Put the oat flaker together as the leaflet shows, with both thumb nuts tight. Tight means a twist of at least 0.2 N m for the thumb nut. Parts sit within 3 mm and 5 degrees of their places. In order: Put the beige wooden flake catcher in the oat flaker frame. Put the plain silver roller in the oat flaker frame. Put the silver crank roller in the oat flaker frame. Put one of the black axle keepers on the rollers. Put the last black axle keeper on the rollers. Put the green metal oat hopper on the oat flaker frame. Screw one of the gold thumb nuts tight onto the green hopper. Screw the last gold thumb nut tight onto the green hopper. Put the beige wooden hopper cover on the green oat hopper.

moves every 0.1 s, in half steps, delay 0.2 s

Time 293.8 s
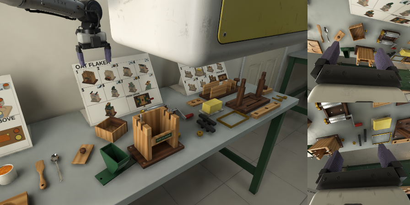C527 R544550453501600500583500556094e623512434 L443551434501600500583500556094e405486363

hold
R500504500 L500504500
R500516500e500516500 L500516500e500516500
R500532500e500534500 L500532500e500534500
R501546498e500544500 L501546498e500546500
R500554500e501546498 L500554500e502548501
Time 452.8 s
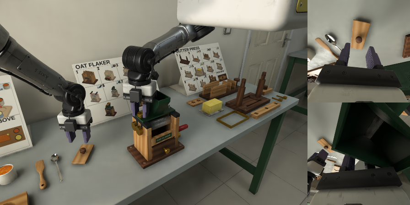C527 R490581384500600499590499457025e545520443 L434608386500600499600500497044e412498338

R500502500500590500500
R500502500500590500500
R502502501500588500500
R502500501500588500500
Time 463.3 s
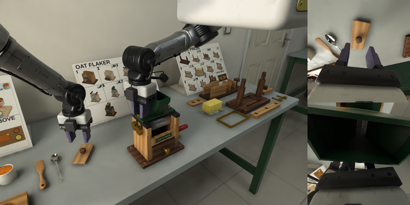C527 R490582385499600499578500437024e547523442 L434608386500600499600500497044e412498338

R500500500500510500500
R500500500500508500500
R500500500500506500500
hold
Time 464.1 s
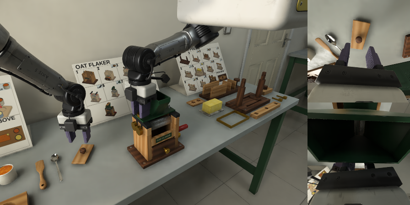C527 R490582385499600499572500431024e548524442 L434608386500600499600500497044e412498338

R500500500500504500500
R500500500500506500500
hold
R500500500500504500500
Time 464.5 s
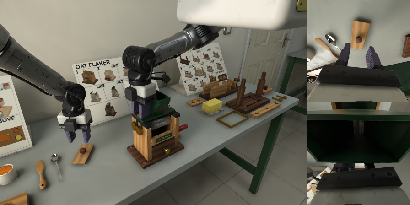C527 R490582385499600499571500430024e548524442 L434608386500600499600500497044e412498338

R500500500500506500500
R500500500500506500500
hold
R500500500500504500500
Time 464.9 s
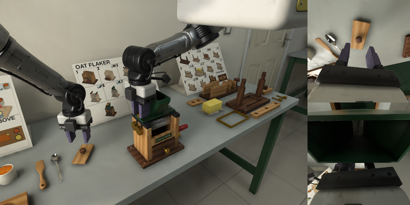C527 R490582385499600499569500427024e548524441 L434608386500600499600500497044e412498338

R500500500500506500500
R500500500500506500500
R500500500500506500500
hold
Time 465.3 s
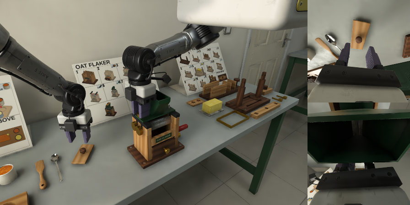C527 R490582385499600499567500426024e548525441 L434608386500600499600500497044e412498338

R500500500500506500500
hold
R500500500500504500500
R500500500500506500500
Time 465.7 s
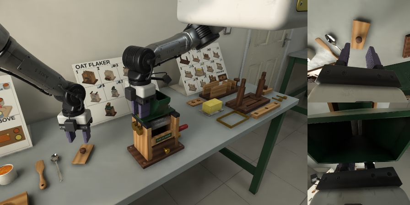C527 R490582385499600499565500424024e548525441 L434608386500600499600500497044e412498338

hold
R500500500500508500500
R500500500500510500500
R500500500500510500500
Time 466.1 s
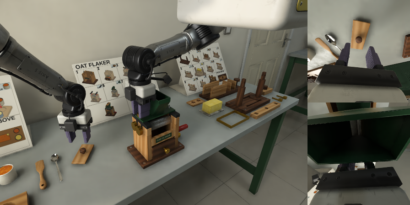C527 R490582385499600499564500423024e548525441 L434608386500600499600500497044e412498338

hold
R500500500500500500500
hold
hold
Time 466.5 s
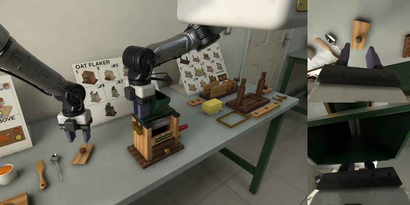C527 R490582385499600499561500421024e549526441 L434608386500600499600500497044e412498338

hold
hold
R500500500500500500514
R500500500500500500509
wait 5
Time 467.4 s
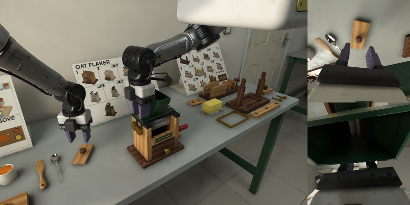C527 R490582385499600499561500421033e549525441 L434608386500600499600500497044e412498338

R500496500
R498490499
R498486499
R498484499
R498474499
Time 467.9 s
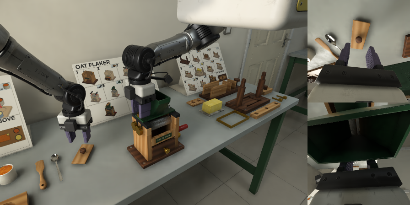C527 R490581385499600499561500421033e548525441 L434608386500600499600500497044e412498338

R498456499500500500505
R497440501500496500500
R499430502500490500507
R505434503500482500500
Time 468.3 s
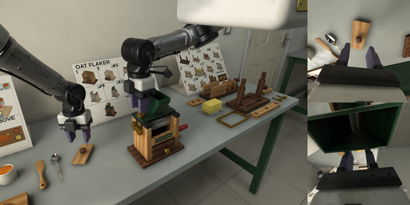C527 R489573384499600499561500421033e547521443 L434608386500600499600500497044e412498338

R510446507500474500500
R517466514501468498500
R524484521501466498500
R531496525498468499500
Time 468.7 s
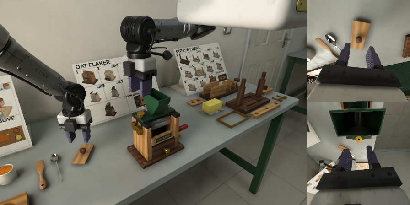C527 R491560385499600499573500431040e545514448 L434608386500600499600500497044e412498338

R534500528498468499504
R534500528500468500500
R533500529500468500500
R533500529500468500500
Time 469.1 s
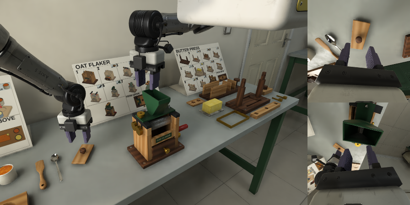C527 R498559391500600499587499452040e551510454 L434608386500600499600500497044e412498338

R534502528500468500503
R533500527500466500500
R532500528501466498500
R533500529501468498500
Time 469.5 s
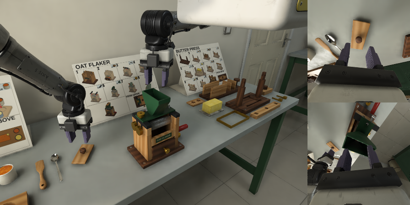C527 R505559397500600499597500474044e559506461 L434608386500600499600500497044e412498338

R533500527500468500500
R533502527500468500500
R532502528500468500504
R533500529500468500500
